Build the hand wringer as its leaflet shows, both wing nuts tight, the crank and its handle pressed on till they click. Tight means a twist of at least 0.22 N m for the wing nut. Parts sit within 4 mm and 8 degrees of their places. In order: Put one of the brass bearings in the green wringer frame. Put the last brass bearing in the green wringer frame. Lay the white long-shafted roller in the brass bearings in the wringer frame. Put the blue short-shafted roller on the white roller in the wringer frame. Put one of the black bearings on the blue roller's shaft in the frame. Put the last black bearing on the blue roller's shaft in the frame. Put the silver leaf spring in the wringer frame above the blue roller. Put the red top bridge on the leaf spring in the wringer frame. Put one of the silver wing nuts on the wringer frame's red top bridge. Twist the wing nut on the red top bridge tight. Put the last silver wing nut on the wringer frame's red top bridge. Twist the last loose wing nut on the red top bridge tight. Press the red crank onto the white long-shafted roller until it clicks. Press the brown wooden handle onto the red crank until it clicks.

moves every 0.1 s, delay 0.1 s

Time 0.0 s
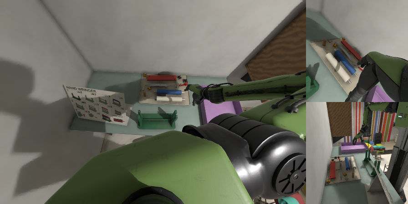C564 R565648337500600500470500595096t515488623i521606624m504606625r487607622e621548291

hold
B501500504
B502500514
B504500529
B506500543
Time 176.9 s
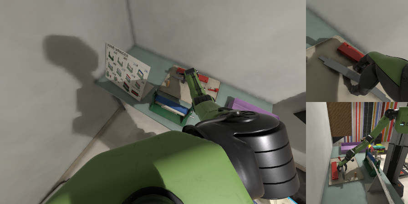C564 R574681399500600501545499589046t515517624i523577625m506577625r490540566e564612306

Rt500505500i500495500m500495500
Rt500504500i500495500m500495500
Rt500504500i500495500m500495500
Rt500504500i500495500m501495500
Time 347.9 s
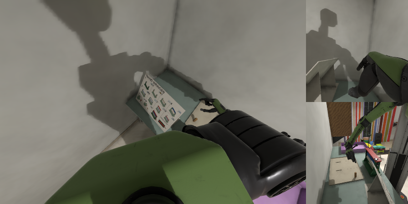C564 R589662329432566533473436572043t515508624i515587626m506544574r490540566e613594253

R498516491505494476500
R497517490506494476500
R497518489507494476500
R498518488507495476500
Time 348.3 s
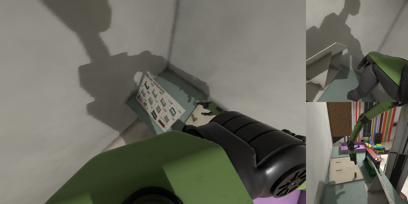C564 R589669324457583536445445563050t515502624i515591626m506544574r490540566e617588250

R498519488506495475500
R497520488506496475500
R497520487506496476500
R497521487506497476500
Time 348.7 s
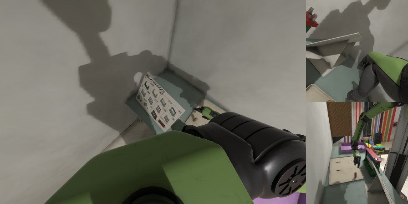C564 R589679319487590543423464553050t515502624i515591626m506544574r490540566e617586246

R497523486505497475500
R497523486503498475500
R497521487502498477500
R498513492500498485500
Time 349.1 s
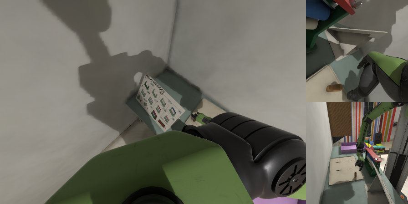C564 R589688314519585550413491548050t515502624i515591626m506544574r490540566e612591237

R499504498
hold
hold
R500499500500500500500
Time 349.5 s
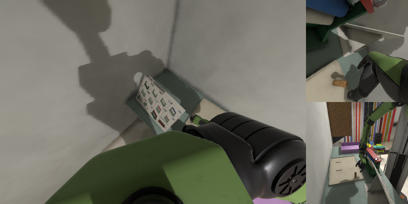C564 R589692312529581550411503546050t515502624i515591626m506544574r490540566e609594234

hold
R501505501501501500500t500510500i500492500
R505515504503503499500t500513500i500488500
R506521505504504499500t500512500i500489500
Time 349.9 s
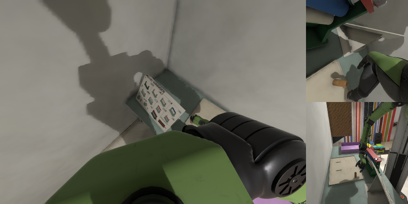C564 R589693312529581551412503547047t515505624i515589626m506544574r490540566e609595234

R505520505505504499500t500505500i500496500
R504518505504503499500t501516498i501485498m500500498r500500498
R503516505503503499500t500499500i500497500m500499500r500500501
R503514505503502499500t501511498i501487498m500500499r500500499
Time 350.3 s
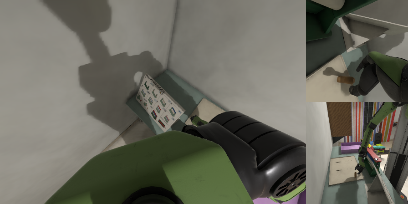C564 R592701314533577554414501552026t515519624i515576625m506544574r490540565e601604234

R503512504502502499500t499494501i499506501m500500501r500500501
R502509503501502499500
R501507502501501500500
R501504501t500497500
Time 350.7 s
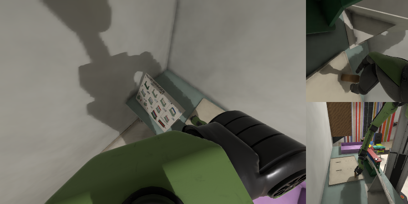C564 R593706316536575555416500554025t515519624i515575626m506544574r490540566e596609236

hold
R500500500500500500500
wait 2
Rt500506500i500494499
hold
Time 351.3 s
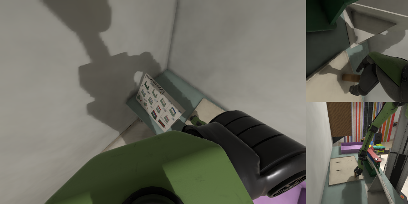C564 R594707316536575556416499555029t515516624i515577626m506544574r490540566e595610237

Ri500494500
Rt500504500i500496500
Rt500504500i500496500
Rt500504500i500495500
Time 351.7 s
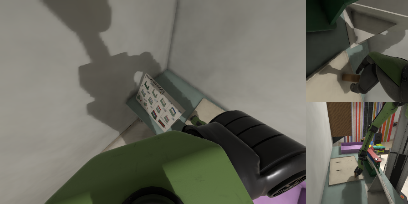C564 R593707316536575556416499555019t515523624i515570625m506544574r490540566e595610237

Rt500504500
Rt500504500i500495500
Rt500504500i500495500
Rt500504500i500495500
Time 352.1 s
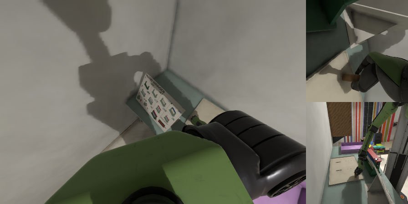C564 R594707316536575556416499555011t515528624i515564625m506544574r490540566e595610237

Rt500502500i500499500
Rt500507498i501492498m500500499r500500499
Rt502516495i503484494m500500497r500500497
Rt502522492i504478491
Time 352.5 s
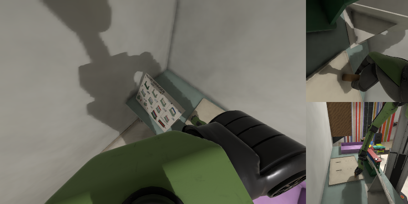C564 R594707316536575556416499555008t515530624i515562626m506544573r490540565e595610237

Rm500500497r500500497
Rt502522492i504478491m500500497r500500497
Rm500500497
Rm500500497r500500497
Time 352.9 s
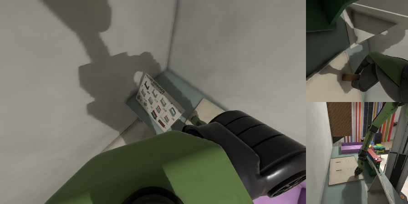C564 R593707317536575556416499555007t515531624i518562625m506544569r490540561e595610237

hold
R501496499499500500500m500500497r500501497
R501487499498498500500
R502478499497497502500t503521493m500500497r500501498
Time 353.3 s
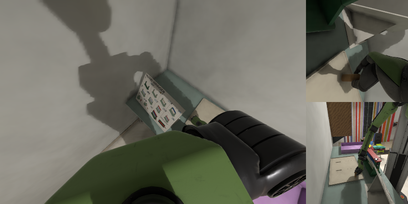C564 R594706316535575556416499554007t515531624i519562625m507544566r490541558e596610236

R502473499496498505500
R502471497495499511500
R504471493494501518500t504521493m500501499r500501499
R507474488491503523500
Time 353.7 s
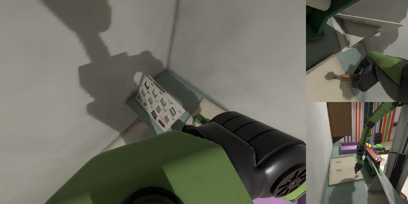C564 R594694315524583551415493552007t515531624i519561625m507544563r490542557e606599236

R508477484488504523500
R509480482486505522500
R509481482484506521500t505522492r500501500
R508482482483507520500
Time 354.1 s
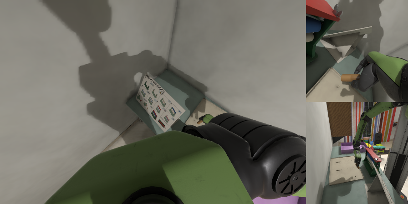C564 R597685307496595532424476561007t516531624i519561625m507545563r490543556e617585241

R508483483482508519500
R508484484482509518500
R508485484482510517500
R507485484482510516500
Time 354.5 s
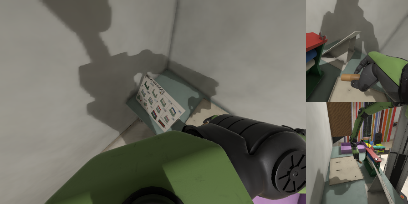C564 R599678299471595508440476576007t517531624i519561625m507545563r490543556e622576246

R507486485482511516500
R507486485481512516500
R506487485481513515500
R507488485482513515500
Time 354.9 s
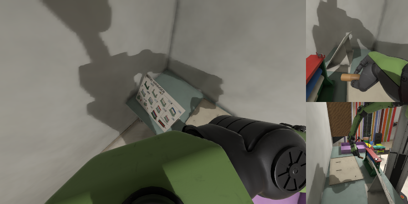C564 R602672292448585488459488590007t517531624i519561625m507545563r490543556e624572249

R507488485483514515500
R506488484483514515500
R506489484483514515500t505522492
R506489484482515515500
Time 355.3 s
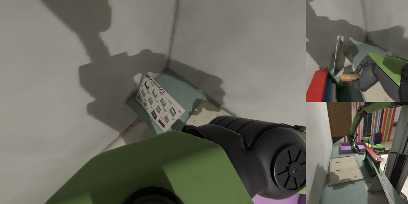C564 R604666285427566481480506598007t517531624i519561625m507545563r490543556e624571247

R505489485482515515500
R505489485483514515500
R505489484484514515500
R505490484483514515500
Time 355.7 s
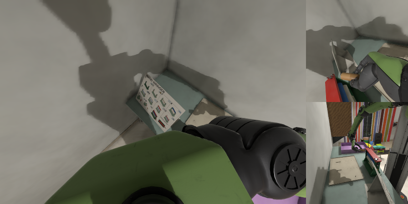C564 R606660278411542484497530595007t520531624i519561625m507545563r490543556e623572243

R505490484483514516500
R504492488487511512500
R501496494494505506500
Rt501521493
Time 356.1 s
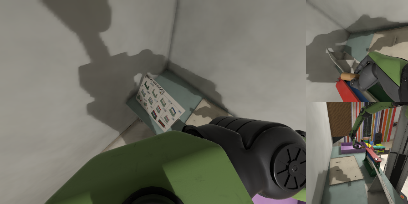C564 R608656273403522494506550586007t520531624i519561625m507545563r490543556e621574239

hold
hold
hold
B499500500
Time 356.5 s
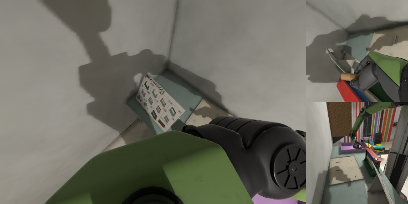C564 R608656272402521494506550586008t519531624i519561625m507545563r490543556e621574238

B492500496
B480500488
B466501479
B454501472
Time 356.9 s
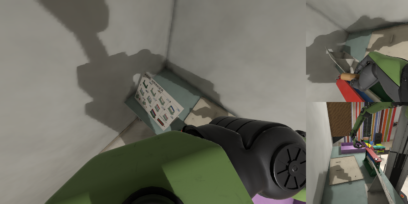C565 R608656271402521494506551586008t519531624i519561625m507545563r490543556e621574239

B445502468
B441502465
B442502466
B446502469
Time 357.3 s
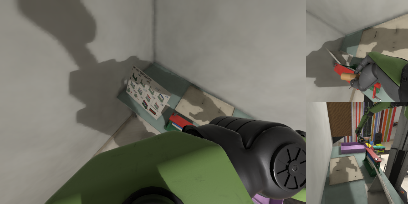C564 R608656273402521494505550586008t519531624i519561625m507545563r490543556e619574243

B453501473
B464501480
B478500486
B491500495
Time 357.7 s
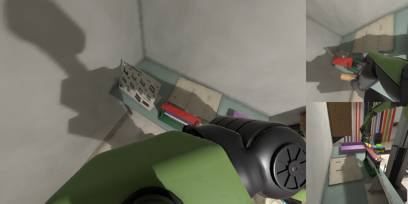C564 R608656273402521494506550587008t519531624i519561625m507545563r490543556e620574242

hold
hold
hold
hold
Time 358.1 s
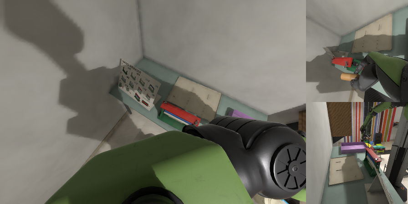C564 R608656272402521494506550586008t519531624i519561625m507545563r490543556e622574237

hold
hold
hold
hold
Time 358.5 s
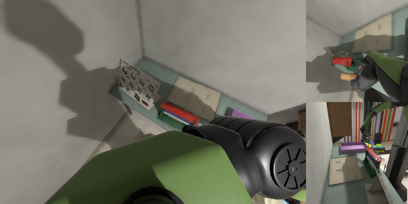C564 R608656272402521494506550586008t519531624i519561625m507545563r490543556e621574238

hold
R500501499
R500506499e500506500
R500514500e500515500
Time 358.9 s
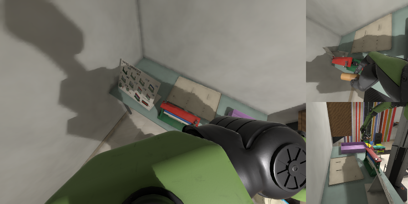C564 R608656272402521494506550586008t519531624i519561625m507545563r490543556e621574238

R500521501e500520500
R500523501e500522500
R500519500e500520500
R500512499e500512500
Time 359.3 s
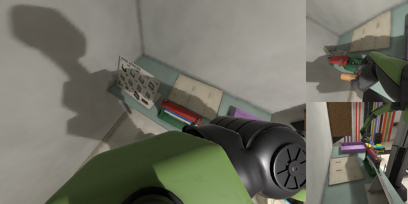C564 R608656272402521494506550586008t519531624i519561625m507545563r490543556e621573238

hold
hold
hold
hold
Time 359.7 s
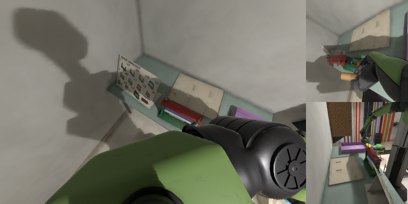C564 R608656272402521494506550586008t519531624i519561625m507545563r490543556e621574238

R500500500
R498506502500501497500
R494519505500503492500
R492531507500505487500
R492538505499507483500
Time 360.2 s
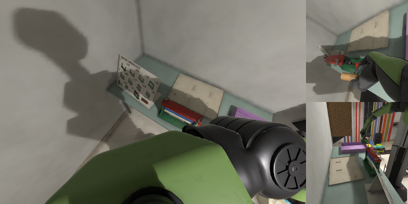C564 R607660273404526496510550586008t519531624i519561625m507545563r490543556e621574237

R493541501497508482500
R496542496496509481500
R497538495496507482500
R495530500496505484500
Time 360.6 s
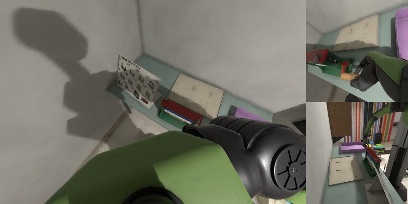C564 R604678274414550505533547582008t519531624i519561625m507545563r490543556e618578232

R494521504496503488500
R497510503498501493500
hold
hold
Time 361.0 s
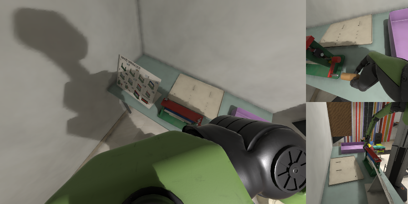C564 R603688275424565507545544578008t519531624i519561625m507545563r490543556e616580229

hold
R499500500
R496501501501500501500
R495501502502501502500
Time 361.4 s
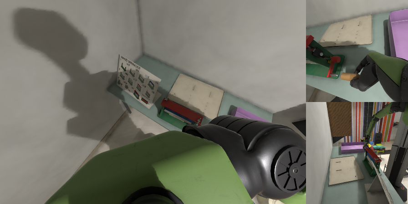C564 R603688275425565507545544578008t519531624i519561625m507545563r490543556e616580229

R495501502
R495501501
R495500502
R495500503
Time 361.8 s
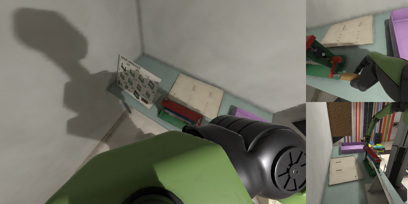C564 R601689276424564509545543578008t519531624i519561625m507545563r490543556e615582228

R496500502
R497500501
R497500501
R497500502t500521493
